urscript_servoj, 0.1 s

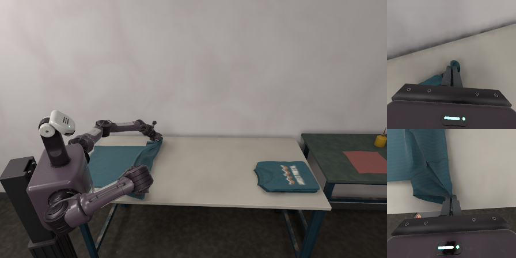R joints 104 -8 -122 102 -30 -11 126, 360 202 46, 16 48 -86, 95 -32 0, 3. L joints 67 71 -88 47 -32 -9 113, 549 770 45, 46 48 -74, 72 -69 0, 3. Torso joints 697. Base. Camera 384 -966 1123, 22 84 -50, 96 -26 -3
servoj([1.8124, -0.1418, -2.1231, 1.7748, -0.5273, -0.1967, 2.1910]) # right
rq_move(247) # right
servoj([1.1735, 1.2478, -1.5407, 0.8199, -0.5511, -0.1561, 1.9656]) # left
rq_move(248) # left
set_torso([0.697])
set_base([0.000, 0.000, 0.0000])

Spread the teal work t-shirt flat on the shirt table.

servoj([1.8128, -0.1425, -2.1221, 1.7765, -0.5290, -0.1991, 2.1940]) # right
rq_move(254) # right
servoj([1.1727, 1.2502, -1.5406, 0.8228, -0.5493, -0.1561, 1.9662]) # left
rq_move(254) # left
set_base([0.046, -0.016, 0.0020])
